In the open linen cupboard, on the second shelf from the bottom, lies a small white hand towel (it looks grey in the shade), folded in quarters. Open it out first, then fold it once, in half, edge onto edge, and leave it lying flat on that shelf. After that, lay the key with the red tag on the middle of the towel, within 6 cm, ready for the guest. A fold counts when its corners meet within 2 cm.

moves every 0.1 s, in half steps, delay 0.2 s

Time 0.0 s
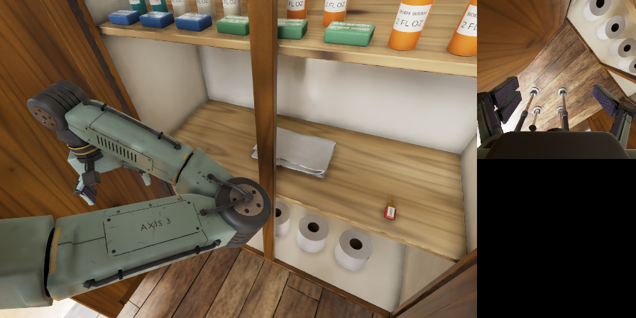C545 R416612345499600500596500528120e490589310

hold
R498496497
R499486498e500486500
R500472500e500472500
R500462500e500460500
R500452500e500454504
R500450500e500454504
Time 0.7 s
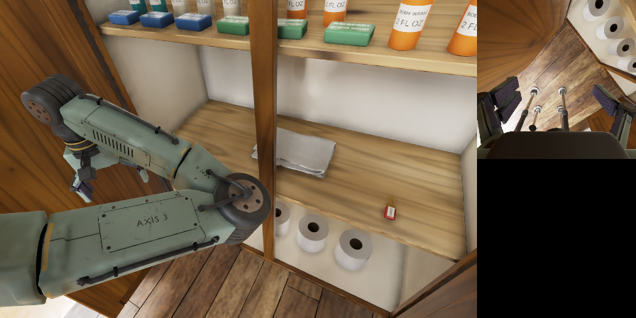C545 R416608344499600500596500528120e490586309

R500454500e499458503
R500460500e500460500
R500458500e500458500
R500458500e500458500
R500462500e499460498
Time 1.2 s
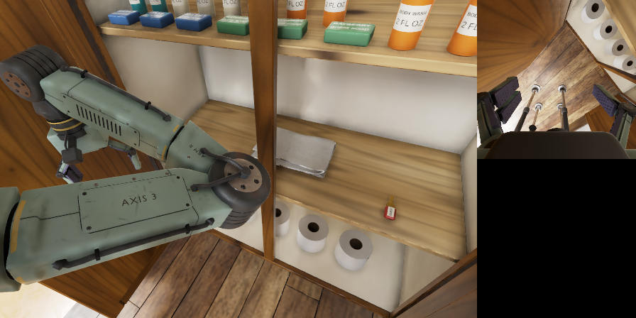C545 R416596344499600500596500528120e490574310

R500460500e500458500
R500460500e500460500
R500460500e498460501
R500460500e500460500
R500462500e500462500
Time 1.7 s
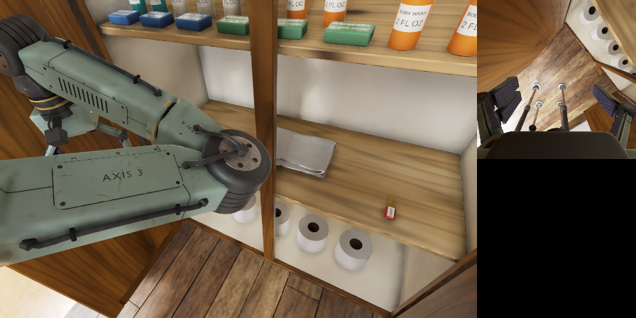C545 R416585344499600500596500528120e490563310

R500464500e500464500
R500466500e499466498
R500474500e499468494
hold
hold
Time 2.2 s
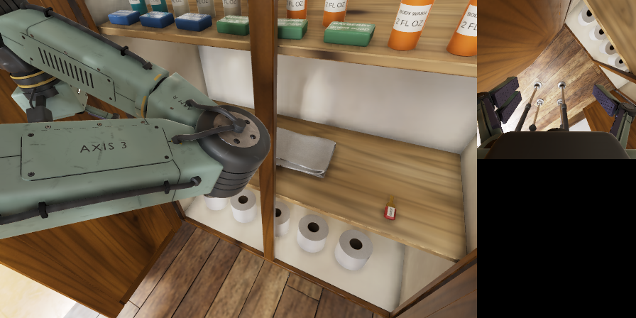C545 R416575344499600500596500528120e490553310

hold
hold
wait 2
R501502502
R503506505501500502500
R506514510502502503500
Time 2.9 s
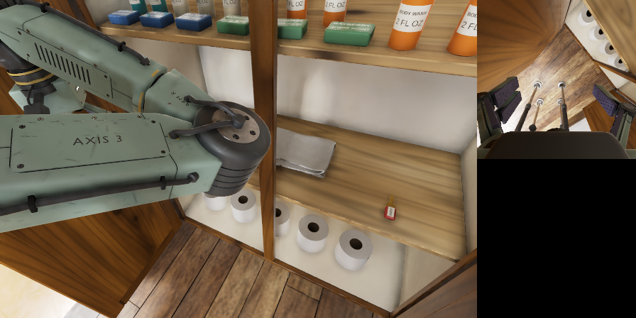C545 R416575344499600500596500528120e490551309

R510524515503504505500e497530470
R515532519504506507500e495544457
R520540523505508509500e493550449
R525550529508510510500e489556440
R529558532509510509500e481564433
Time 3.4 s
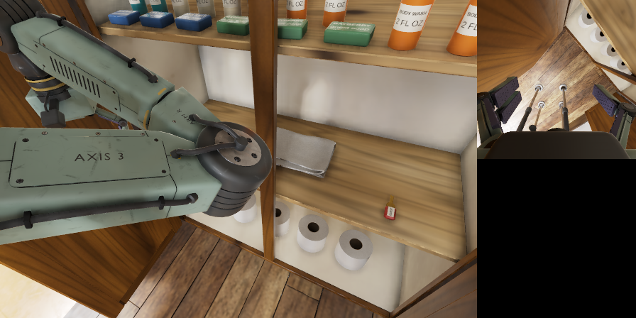C545 R418579348496600502596504526120e490557303

R534564532511510508500e471568427
R536568532513508507500e462572423
R541574532515508503500e450574422
R542578531516510500500e436578426
R542580531517510498500e422578429
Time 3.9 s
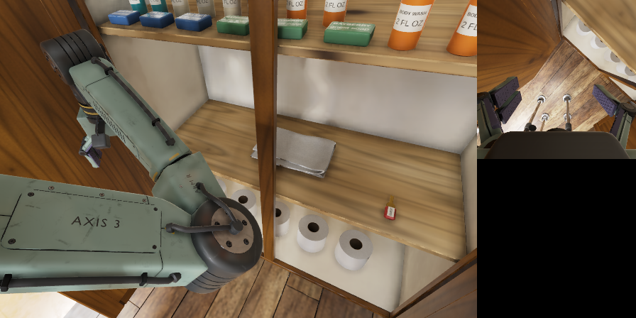C545 R426595356488599511598510518120e484574285

R542578531517508493500e411574438
R540574531518506488500e401568450
R537566530516504484500e396562464
R537558530514500483500e391554476
R534544525511492483500e396544489
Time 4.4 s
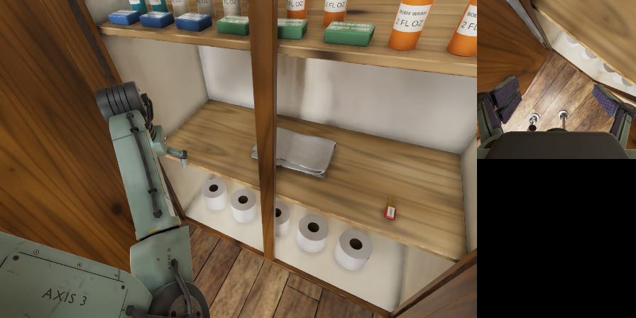C545 R437616364492596525599505512120e463593268

R530530518507486480500e409534498
R530520513504484482500e420526508
R530512513502482483500e428518515
R531504515502480483500e438514520
R533498518501482481500e447512527
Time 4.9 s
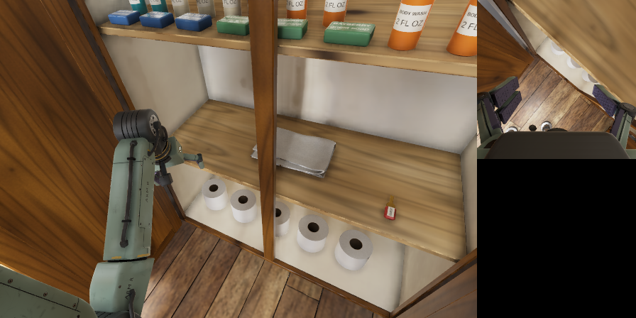C545 R446627370504594534597489520120e438604266

R536494519501482481500e451508532
R536490519502484483500e458506532
R536486519501486486500e467502532
R533486518501488486500e476502531
R528486514499490487500
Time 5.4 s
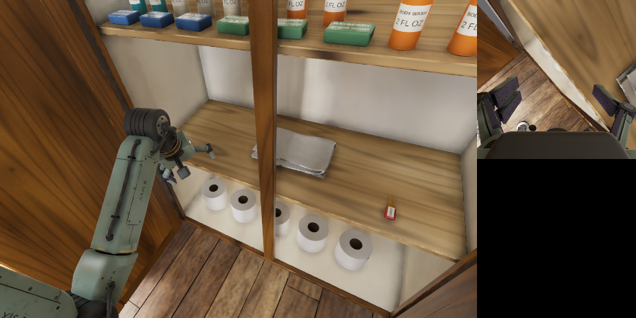C545 R455626374512592536590474536120e424607273

R528486510500492488500
R521488509500494491500
R515492506499498494500
R509494504500498496500
hold
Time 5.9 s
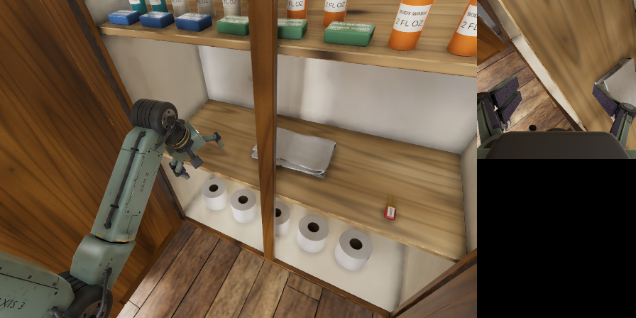C545 R462623378518591538583465544120e419607280

hold
hold
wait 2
R501500502
hold
hold
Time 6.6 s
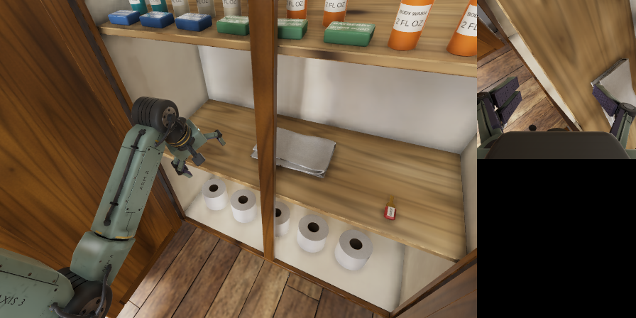C545 R463622378520590538581463545120e418607281

R505500502499500498487
R530496518492494490500
R560490533483486482476e467484594
R574486543478484478500
R579484543479484475476
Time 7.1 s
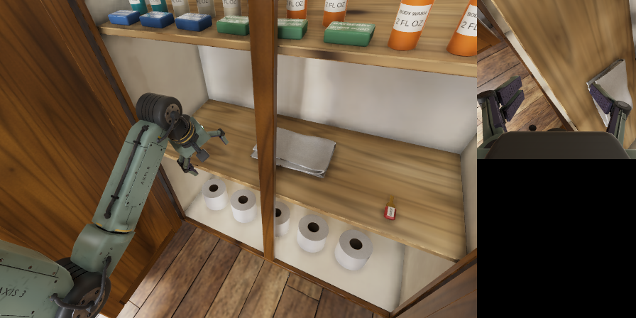C545 R468622381523591535578462549109e416607285

R575482545478482473500
R576484542478484473482
R577488540477484479500
R576494534475486484500
R571502525474488489500
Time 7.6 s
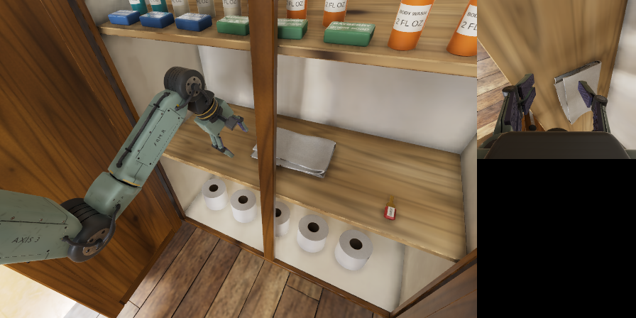C545 R488618392537590521561459568074e413599311

R571508520469490494500
R567516513468492500500
R568518511468494504500
R567520509466494505500
R566520507466494505500
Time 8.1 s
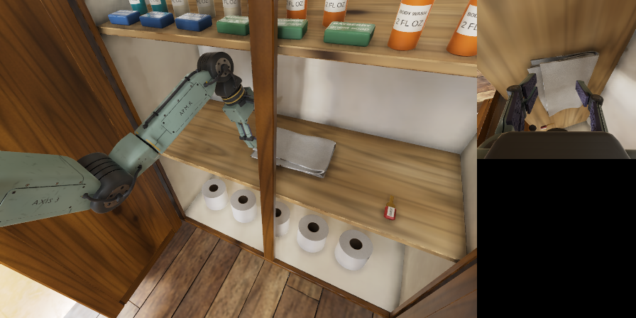C545 R506620398540592500552477582070e422587330

R561518507469494506500
R556516506472494504500
R541512505479496503500
R522506502489498501500
R507500501
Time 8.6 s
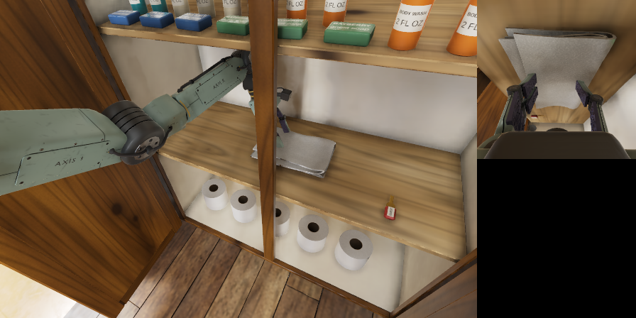C545 R521625400536590475548505587070e442567343

hold
hold
hold
hold
Re510504492
hold
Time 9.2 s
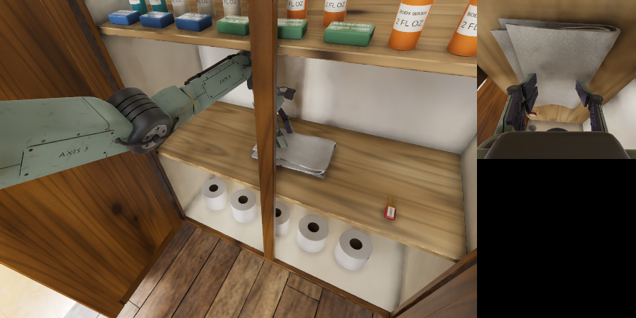C545 R523626400536590473548507587070e447562345

Re511506491
hold
hold
hold
hold
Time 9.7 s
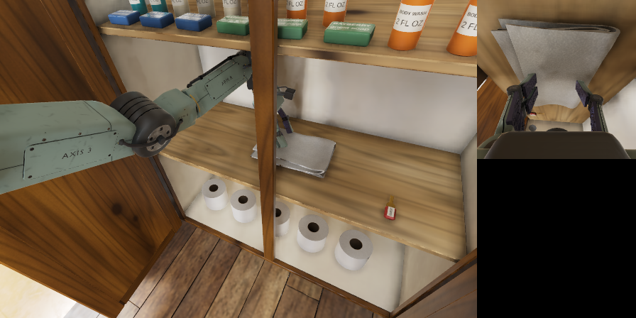C545 R523626400536589473548507587070e449563343

R500506500
R500510500
R500512500
R500510500
R500510500
R500510500
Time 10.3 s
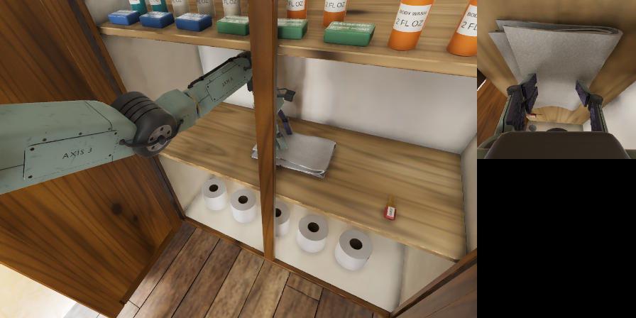C545 R523627400536590473548507587070e449563343

R501510502
R501510502
R500510500
R500512500
R500514500
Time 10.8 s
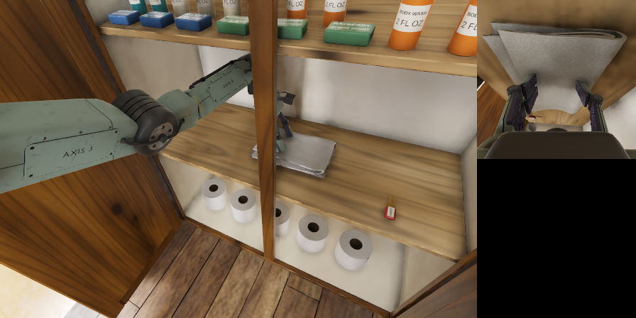C545 R523630400536590473548507588070e450562343

R500498500
hold
hold
hold
hold
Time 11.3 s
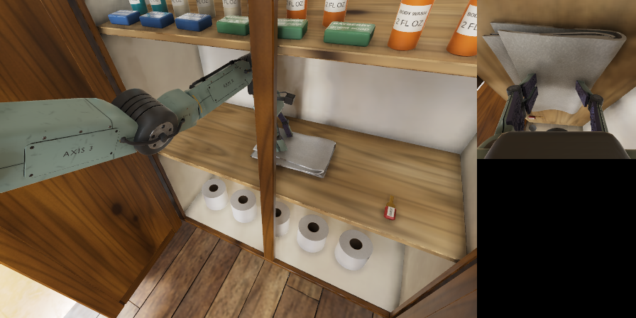C545 R523630400536590473548507588070e450562343

hold
R466504505503500505500
R433504512508500510500
R415506515508500510500
R416504514508500510500
R416504514507502512500
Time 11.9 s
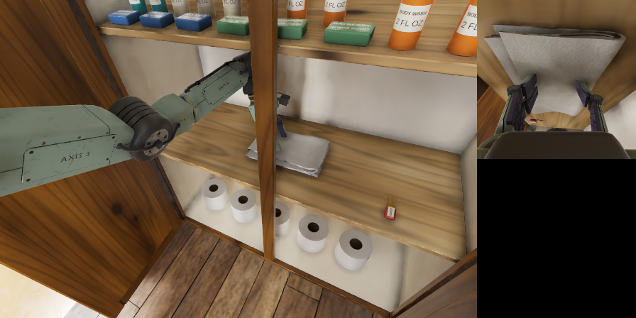C545 R517630401533591476548506588070e445567342

R412506514507502512500
R414506513506500510500
R414504513507500512500
R414504513507502512500
R415504515509502511500
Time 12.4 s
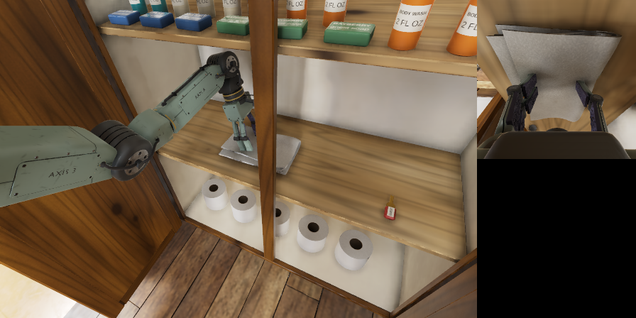C545 R497630405525595481548505588070e432576339

R416506514507500512500
R415506515507500512500
R416504514507500512500e458512491
R420504512508500510500
R434502509505500509500
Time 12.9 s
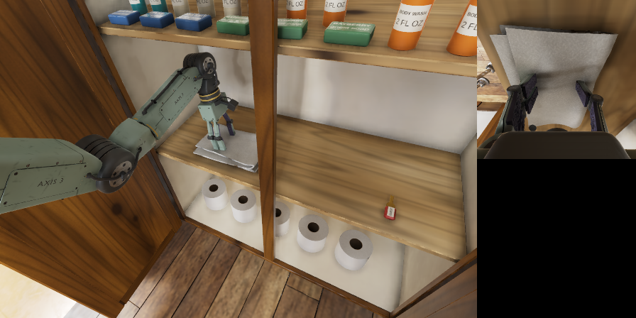C545 R474631409515598489548503588070e422581337

R451500507504502507497
R468492504503500505508
R483486498502500503505
R492482486502500503500
R494482473503500505506
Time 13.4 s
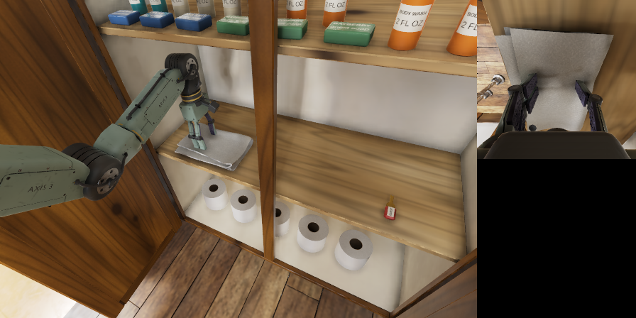C545 R459630411509599493548502588067e415583335

R493490458504500507500
R492496445505500509497
R491502439505500509500
R491504439505500509500
R494504460504500507500
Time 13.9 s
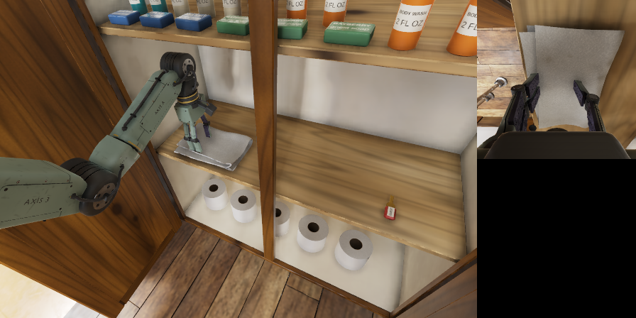C545 R457627403504600497548501588060e414589328

R498502483
hold
hold
hold
R500510500503500498500
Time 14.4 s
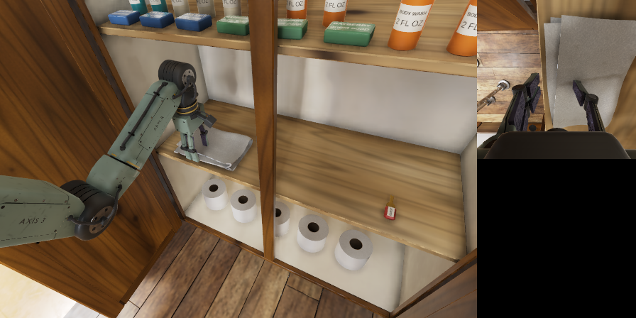C545 R455627394499600500548500588060e413594320

R500520500507500496500
R499522498
R500518500503500498495
R501510502
R502502503502500499491
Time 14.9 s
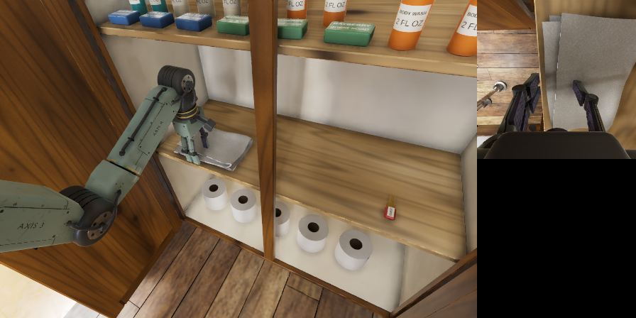C545 R455630394501600503548497588060e413596317

R502500503
R503500505500500500494
hold
R502502503498500501495
R503500505495500503500
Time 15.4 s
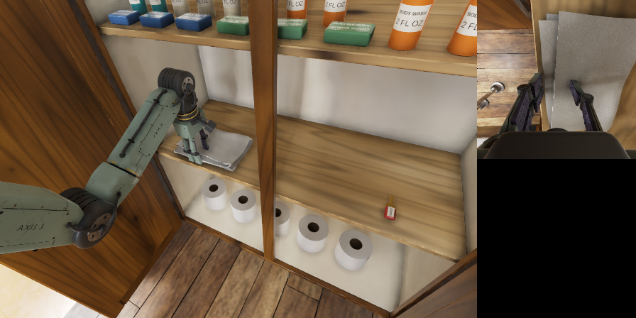C545 R456631395502600505548495588047e413596317

R503500505491500505495
R503498505488500507500
R504498507488500507494
R504500507487500505500
R504500507487500505491
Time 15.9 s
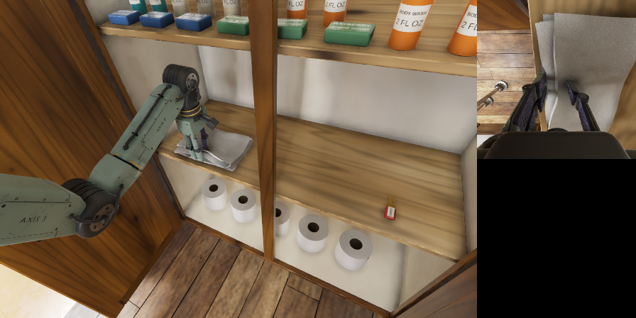C545 R456631397499600499548501588038e414593321

R503498505
R503498505502500499490
R503500505507500496500
R503500505510500494490
R503500505514500492500
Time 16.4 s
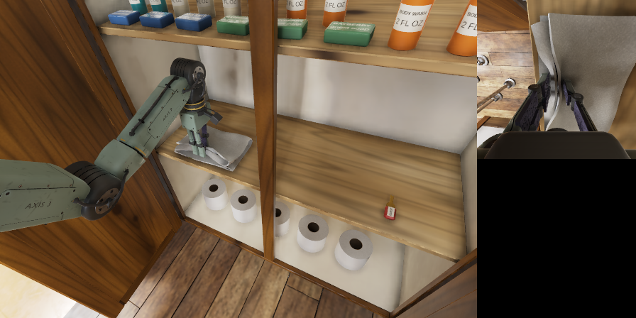C545 R457630398496600492547509588023e416589327

R503500505517500490492
R502502503523500487493e482526460
R502502503524500486495
R501500502518500492500
hold
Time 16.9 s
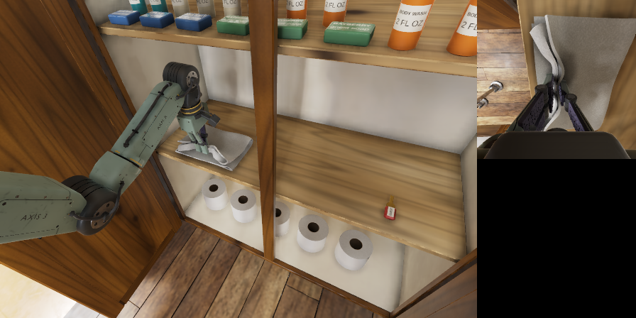C545 R458630400503600506548493588008e413594320

R501498502
hold
hold
R500500500
hold
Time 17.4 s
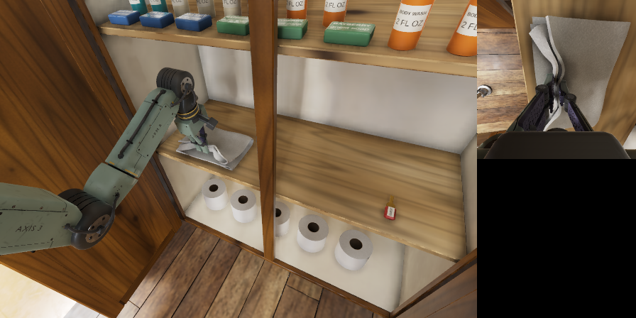C545 R458630400507599514547484587007e412596316

hold
R506474510510500494500
R513448523520500487500
R517440531528500485500
R520452537530500484500
R524460544531500483500
R525464550531500483500
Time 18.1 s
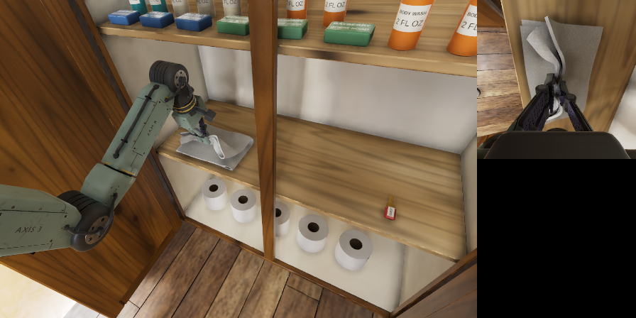C545 R460621404514596526546471584007e412597315

R530472554528500485500
R534478561524500486500
R536490565517500490500
R534498566512500493500
R533514564505500497500
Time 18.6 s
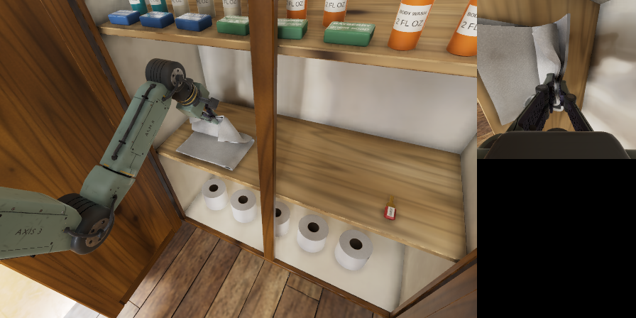C545 R468613417526584548540445574007e412597315

R532528558497500502500
R531542552490500506500
R526550547486500508500
R523558542484500509500
R519558535484500509500
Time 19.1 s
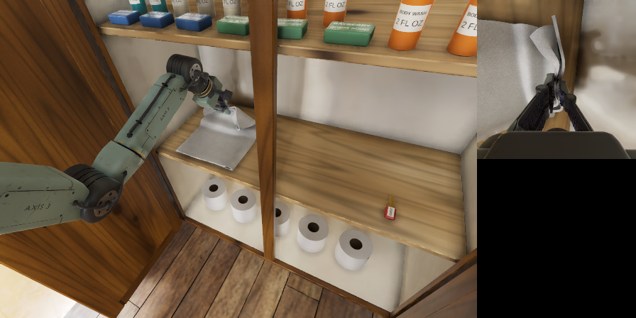C545 R476618433526583549540445573007e416589328

R511538519490500506500
R501514506
hold
hold
hold
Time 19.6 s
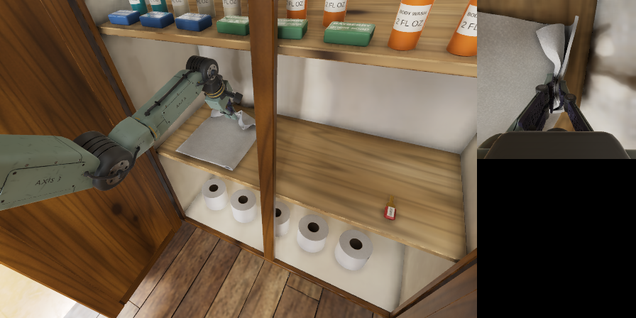C545 R480628440521589540542455578007e422579338

hold
R504500507500500500505
R508498514502500499515
R511496519503500498500
R514496522505500497509
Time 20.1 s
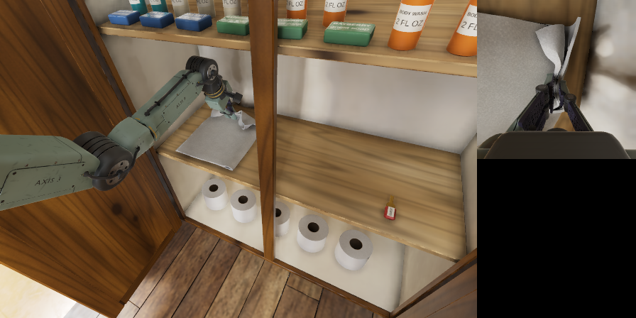C545 R480629441522589540542455578010e422579338

R515494524505500497500
R514492524507500496500
R509482520507500496500
R507478512508502498503
R504472503506506499500
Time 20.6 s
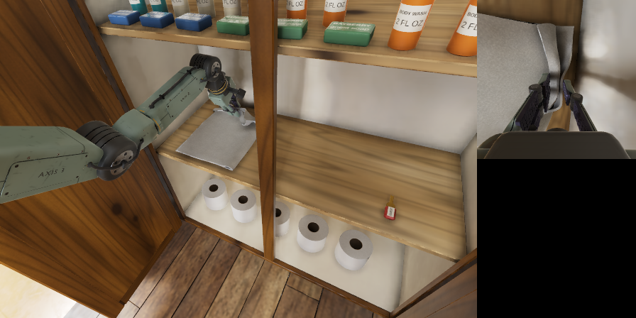C545 R483627446523587543541451577023e425575341

R501476493504510503503e484502500
R500482488502516508500
R498488485500522512504
R499496482499528514500
R500500484499532514504
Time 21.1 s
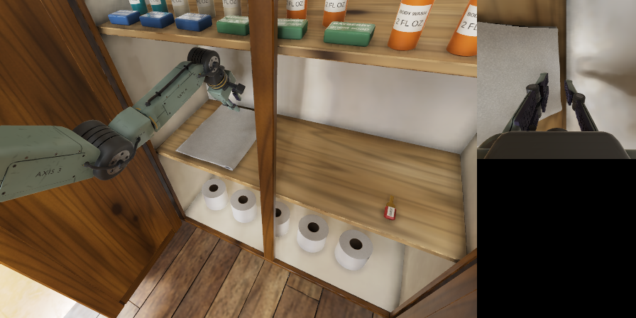C545 R485621447526585546547447571029e423575341

R500502484500534516500
R499502482498532517503
R501502481498532517500
R501502481500532516503
R501502481500532516500
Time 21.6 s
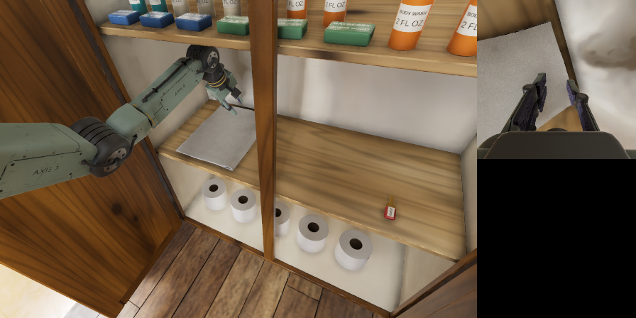C545 R484621442525589538572457554039e421574343

R501502481498532517504
R499502482498532517500
R499502482498532517504
R499500482498532517500
R501502481498534517503
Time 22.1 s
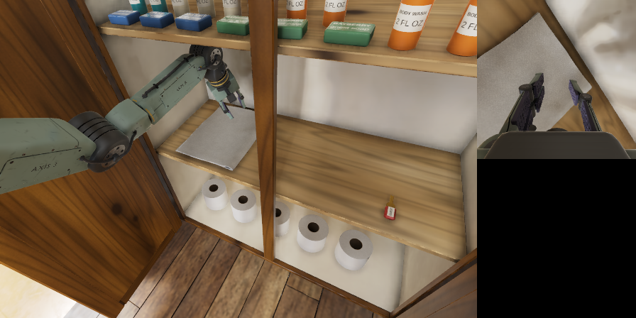C545 R485621438521593530590469530046e421572344

R499502482498534517500
R499502482498532517504
R499500482499530514500
R501502481499530514500
R500502488499520510500
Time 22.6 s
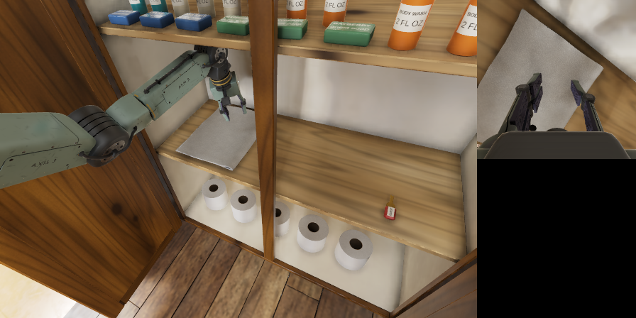C545 R485622433515596524599484502055e422570346

hold
hold
hold
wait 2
R501500502
hold
